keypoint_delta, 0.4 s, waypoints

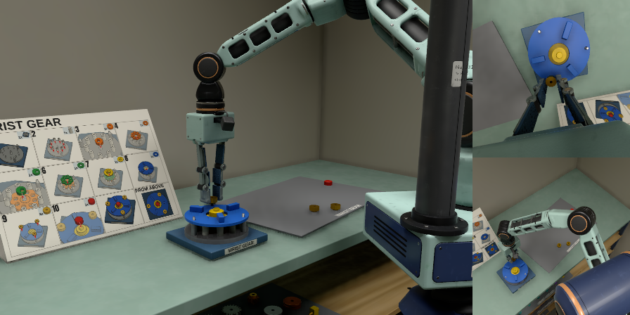R -57 291 1064, 0 100 0, -72 0 -70, 25. Base. Camera 386, 0 19 98, 100 0 0

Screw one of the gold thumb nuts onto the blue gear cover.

R500503501496500497502500503 B500500500
